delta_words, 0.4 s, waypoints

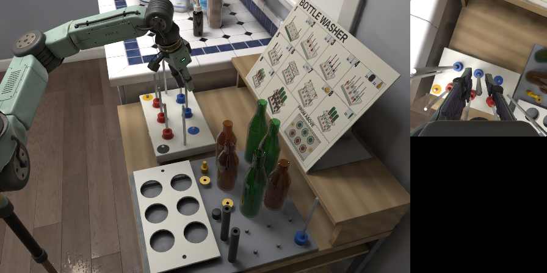R -55 614 860, 23 96 17, 59 0 -81, 28. Base. Camera 1582, 0 70 71, 100 -1 0

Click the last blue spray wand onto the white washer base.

R right 2 up 56 near 1 tipaway 0 B500500500
